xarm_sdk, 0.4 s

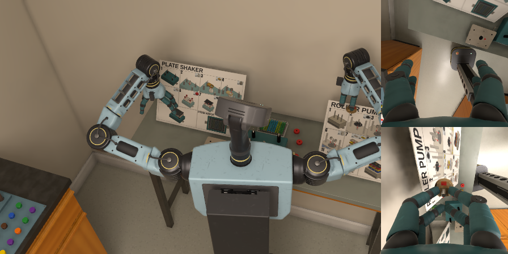R 428 -377 322, 0 0 -100, -96 28 0, 12, tips 19 -15 131, 19 13 131, -19 6 128, -19 -6 128. L 379 346 345, 0 0 -100, 0 -100 0, 112, tips 19 66 131, 19 -66 131, -19 -66 131, -19 66 131. Base. Camera -830 -96 1638, 64 17 -75, 12 -98 -12
right.set_servo_cartesian([427.9, -376.8, 321.6, 179.8, 0.0, -106.4])
right.set_gripper_position(95)
right.move_thumb(18.7, -15.3, 131.4)
right.move_index(18.6, 13.4, 131.2)
right.move_middle(-18.6, 5.9, 127.7)
right.move_ring(-18.6, -6.2, 127.6)
left.set_servo_cartesian([378.8, 346.0, 344.9, 180.0, 0.1, 0.0])
left.set_gripper_position(850)
left.move_thumb(18.6, 66.1, 131.0)
left.move_index(18.6, -66.1, 131.0)
left.move_middle(-18.6, -66.1, 131.0)
left.move_ring(-18.6, 66.1, 131.0)
base.move(0.0, 0.0, 0.0)

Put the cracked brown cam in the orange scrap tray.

right.set_servo_cartesian([428.1, -374.8, 322.2, 179.9, -0.1, -106.4])
right.set_gripper_position(0)
right.move_thumb(18.7, -4.4, 127.7)
right.move_index(18.6, -4.7, 123.3)
right.move_middle(-18.6, -0.9, 124.3)
right.move_ring(-18.6, 0.5, 124.1)
left.set_servo_cartesian([379.0, 348.1, 344.2, 179.8, 0.1, 0.0])
base.move(-8.3, -44.3, 0.0)
